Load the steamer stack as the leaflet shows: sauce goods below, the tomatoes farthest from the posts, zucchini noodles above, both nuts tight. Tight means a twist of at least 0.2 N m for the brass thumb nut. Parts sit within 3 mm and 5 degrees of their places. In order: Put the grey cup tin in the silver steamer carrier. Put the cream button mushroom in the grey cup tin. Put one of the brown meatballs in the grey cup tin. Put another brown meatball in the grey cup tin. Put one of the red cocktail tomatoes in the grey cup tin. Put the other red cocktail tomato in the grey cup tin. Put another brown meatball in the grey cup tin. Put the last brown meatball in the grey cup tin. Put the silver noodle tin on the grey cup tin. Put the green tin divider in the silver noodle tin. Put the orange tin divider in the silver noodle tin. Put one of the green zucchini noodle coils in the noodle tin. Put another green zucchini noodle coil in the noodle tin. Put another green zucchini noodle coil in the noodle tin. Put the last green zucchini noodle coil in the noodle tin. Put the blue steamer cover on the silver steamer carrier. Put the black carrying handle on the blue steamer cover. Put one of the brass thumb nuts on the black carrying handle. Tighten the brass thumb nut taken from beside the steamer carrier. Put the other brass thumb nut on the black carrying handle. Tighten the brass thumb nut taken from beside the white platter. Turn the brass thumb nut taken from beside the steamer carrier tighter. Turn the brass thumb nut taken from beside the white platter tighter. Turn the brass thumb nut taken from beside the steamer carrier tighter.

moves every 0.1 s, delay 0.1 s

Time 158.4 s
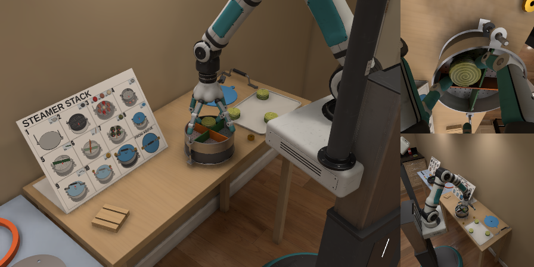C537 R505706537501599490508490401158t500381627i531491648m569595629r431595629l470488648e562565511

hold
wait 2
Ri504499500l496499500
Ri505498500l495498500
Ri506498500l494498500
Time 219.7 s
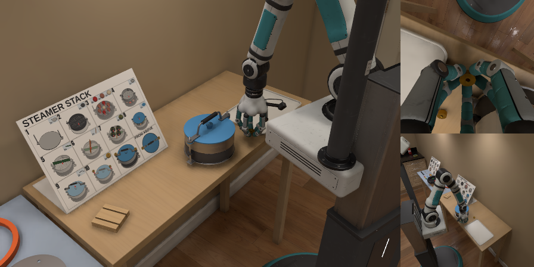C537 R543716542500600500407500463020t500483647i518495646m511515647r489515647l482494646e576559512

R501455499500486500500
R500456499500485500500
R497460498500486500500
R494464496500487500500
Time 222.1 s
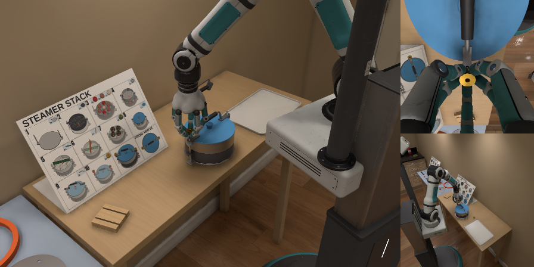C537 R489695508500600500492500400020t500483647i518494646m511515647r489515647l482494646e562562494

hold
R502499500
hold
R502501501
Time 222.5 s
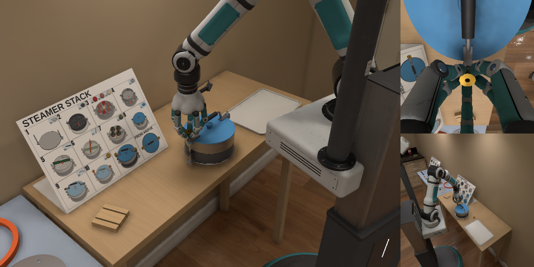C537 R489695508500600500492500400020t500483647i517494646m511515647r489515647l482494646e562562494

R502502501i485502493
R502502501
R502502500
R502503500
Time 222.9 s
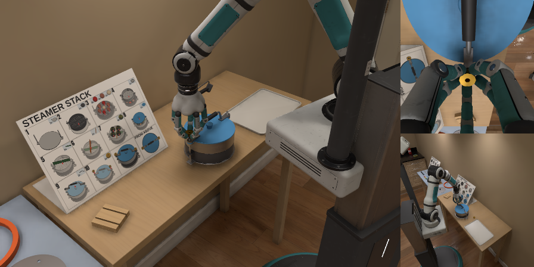C537 R490697508500600500492500400020t500483647i517494646m511515647r489515647l482494646e561562495

R501503500
R501503500
R501504500
R501504500
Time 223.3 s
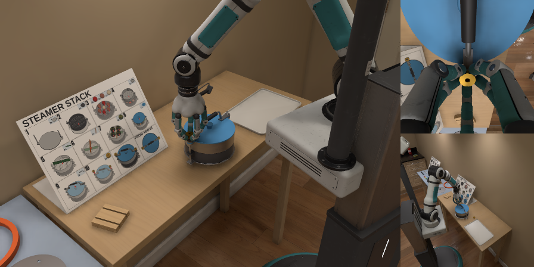C537 R489699508500600500492500400020t500483647i517494646m511515647r489515647l482494646e560563495

R501503500
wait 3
Rt500506497i492501496m494493495r506493496l508503496
R502499501t500499500i499500500m500499500r500499500l501500500
R502498501i501500500m500501500r500501500l499500500
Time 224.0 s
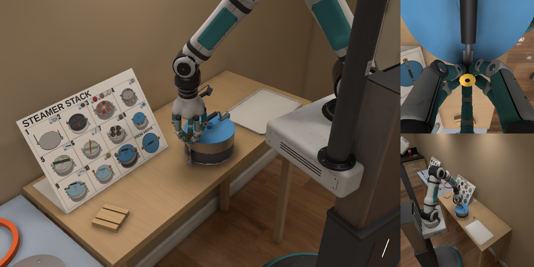C537 R489699508500600500492500400022t500483647i518494646m512516647r488516647l482494647e559563495

R501497500t500499500
R501494500i501499499m500500499r500500499l500500499
R501490500t500499499m501500499r500500499l499499499
R502486500t500495499i504498499m503503499r497503499l496498499
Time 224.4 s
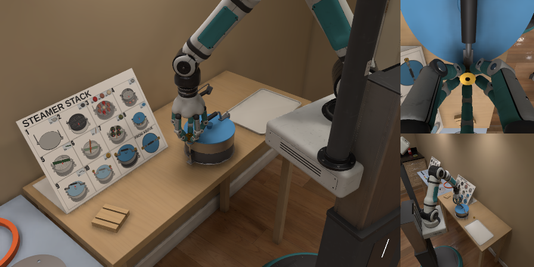C537 R489697508500600500492500400025t500482647i519494646m513517647r487517647l480494646e561562495

R502484500t500495500i504499500l496498500
R502489500i503499501m501503500r498502500l498499501
Rm500501500r500501500
Rt500499500
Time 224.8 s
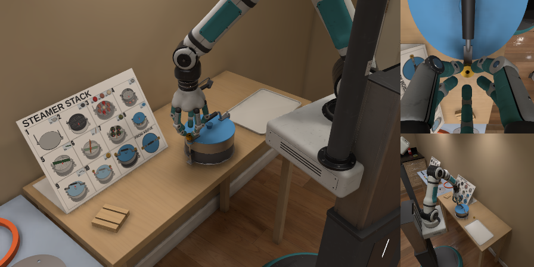C537 R490693509500600500492500400032t500477646i523493646m514520646r485519646l477492647e563561494

hold
Rt500502500i498501500m499499500r501499500l502501500
R500499499t500505500i495502500m497496500r503496500l506502500
R500500498t500509500i492503500m495493500r505493500
Rt500505500i495502500l506502499
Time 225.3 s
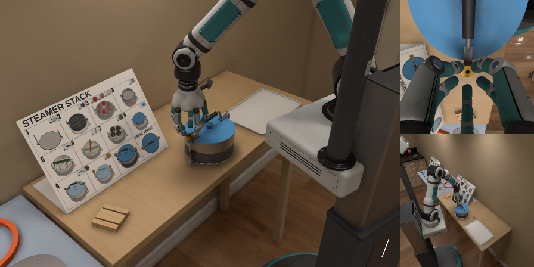C537 R489693508500600500492500400027t500479646i520494647m513518647r487518647l480493647e563561494

R501500499t500505500i494502500l506502499
R501500500t500501500i498500499m499499499r501499499l502501499
R501501500t500505498i492502496m496495497r504495497l507502497
R502503500t500501500i498500500m500499500r501499500l501500500
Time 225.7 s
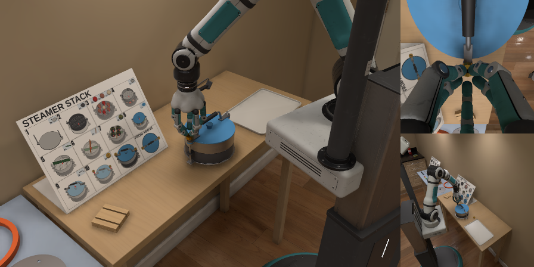C537 R489694508500600500492500400015t500485646i514495646m509513646r490513646l486495646e562561494

R502506500t500501500i499501500m500499500r501499500l501500500
R501507500t500505498i494502497m496495497r504495497l506502497
R501506500500503500500t500500501i500500501m500501501r500500501l500500501
R501504500500521500500t500501500i499500500m499500500r500499500l501500500
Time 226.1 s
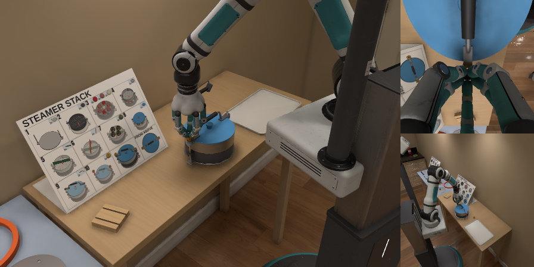C537 R489696508500600500491500400008t500488645i511497645m507510645r493510645l489496645e561562495

R502503499500541500500t500504498i495502498m497496498r503496498l505501498
R502503499500550500500
R502503499500552500500t500503498i496502498m498497498r502497498l504501498
R502503499499553500500i497501499m499498499r501498499l502501499
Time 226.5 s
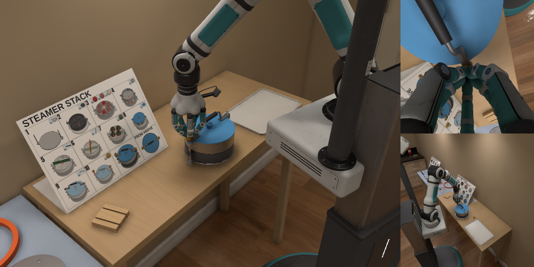C537 R489696508500600500437500423007t500488646i510496645m507509645r494509645l490496645e561562494

R501503499499553500500t500502499i498501499m499499499r501499499
R501503499500552500500
R501503499500552500500t500503499r501498499
R501503499499552500500m499498499
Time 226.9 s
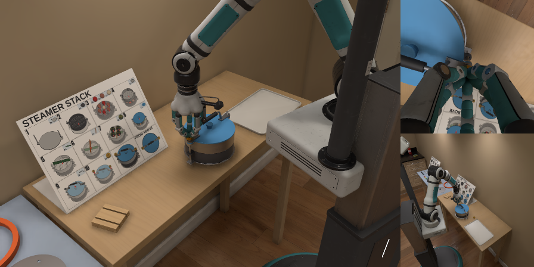C537 R489696508500600501400500490008t500487646i510496645m507509645r493509645l490496645e561562494

R501503499499552500500i497502499
R501503499500552500500i498501499
R501503499500553500500m499499499r501498499
R501503499500553501500t500502499i499501500m499499500r501499500l501501500
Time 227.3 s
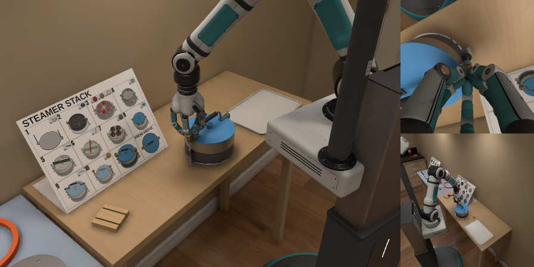C537 R489696508500600500423500563008t500488646i509496645m507510645r493509645l489497645e561562495

R501503500500552501500m500499500l501500500
R500503500500552500500t500501499r500499500
R500503500499552500500i500501500
R501503500500552501500i501500500m501500500r500500501l501500500
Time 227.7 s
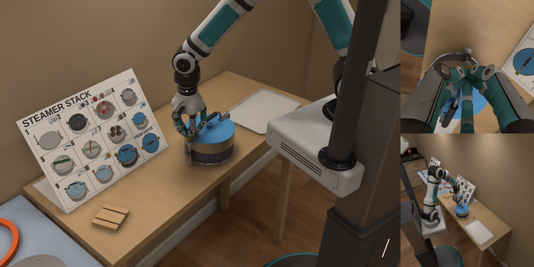C537 R489696508501600500490500600008t500488646i509497645m507510645r493510645l489497645e561562495

R501503500500552501500r500499500
R501503500500552500500i499501500m499499500r501499500
R501503500500553500500t500502499i498501499m499498499r501498499l502500499
R501503500500553500500t500503499m498498499
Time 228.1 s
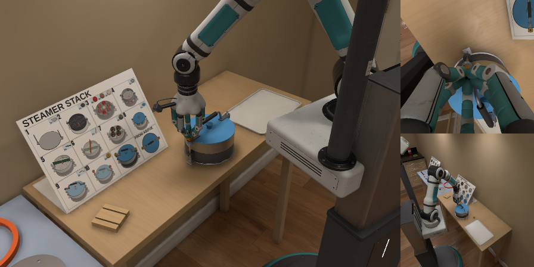C537 R489696508500600500563500577008t500488646i510496645m507510645r493510645l489497645e561562494

R501503500500552501500t500499500i503499501m501501501r499501501l498499501
R501503500500550501500t500499501
R501499500500487500500r498501502
Rr498501502
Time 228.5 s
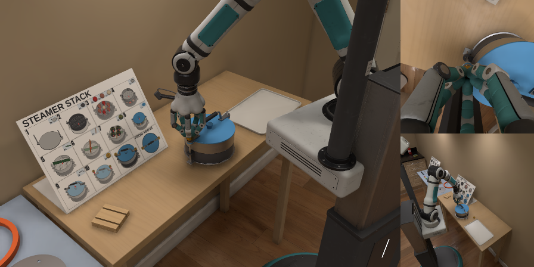C537 R489696508500600500598500521009t500486646i511496645m507510645r494510645l489496645e561562494

Ri501500501r499501501l499500501
hold
Rr500502501
R502499501
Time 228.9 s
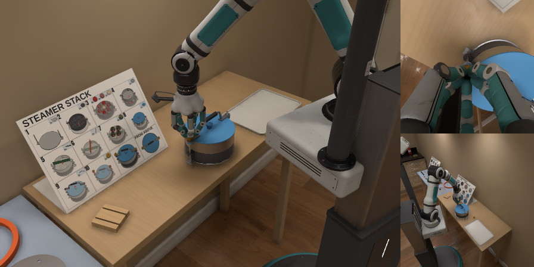C537 R489696508500600500587500548011t500486647i512496646m508511646r492510646l488496646e561562494

R502496501r500502501
R502494501500493500500
R502495500500474500500
R502497500500457500500r500499500
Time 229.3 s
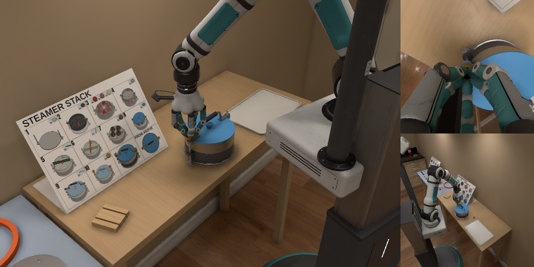C537 R489695508500600500582500557011t500486647i513496647m508511646r492512647l487496647e562561494

R502499500500450500500
R501499500499449500500
R501499500499449500500
R501499500500449501500
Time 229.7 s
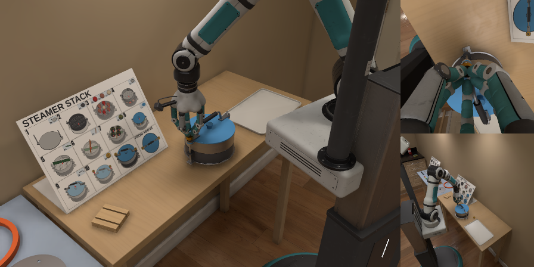C537 R489694508500600500522500598011t500486647i513496647m508511646r492511647l487496647e562561495

R502499499500449501500
R502499499500449500500
R501499500500450500500
R501500500500450500500
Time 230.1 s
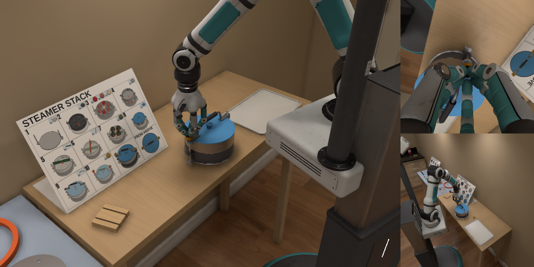C537 R489694508500600500447500585011t500486647i513496647m508511646r492511647l487496647e562561494

R501500500500449500500
R501499500500449500500
R501499500500449500500
R502499500500449500500
